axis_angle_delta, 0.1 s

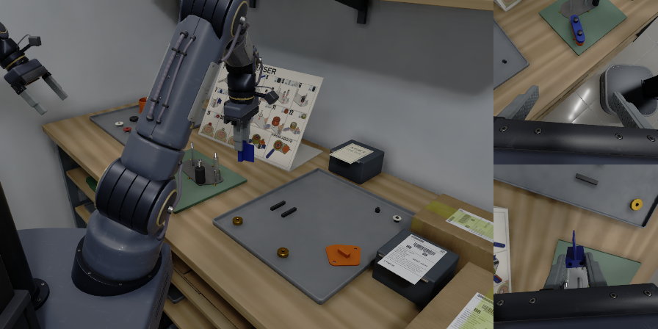R 446 -367 148, 0 0 -100, -91 42 0, 28. L 538 172 225, -2 -57 -82, -100 4 0, 110. Base. Camera -522 -411 607, 88 3 -47, 3 -100 0

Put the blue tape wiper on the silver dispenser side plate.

right position: 1.3 3.2 0.0; rotation: 0.00 0.00 -1.00 9.6; gripper: 1.3
base: 0.0 0.0 0.0
